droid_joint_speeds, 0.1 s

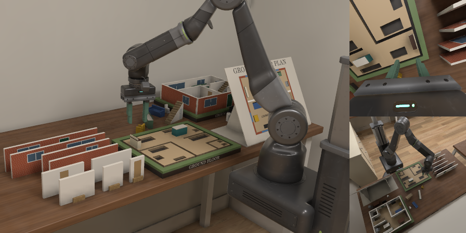R joints -37 37 85 0 58 -127, 497 251 907, 0 0 -100, 28 96 0, 44. Torso joints 410. Base. Camera -667 1121 1460, 70 -63 -35, -65 -76 6

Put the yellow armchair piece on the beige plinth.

[0.52, 0.32, -0.39, 0.05, 0.14, 0.88, 0.60, 0.000, 0.000, 0.000, 0.00]
